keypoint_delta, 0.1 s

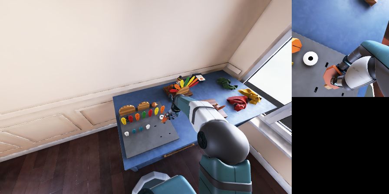R 169 696 377, -60 80 -2, 80 60 1, 2, tips 14 37 125, 21 53 126, 3 55 125. Base. Head 70 50. Camera 855, 0 77 64, 100 0 0

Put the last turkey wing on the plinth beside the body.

R487487505511508477503502487t502512496i499491497m501497498 B500500500
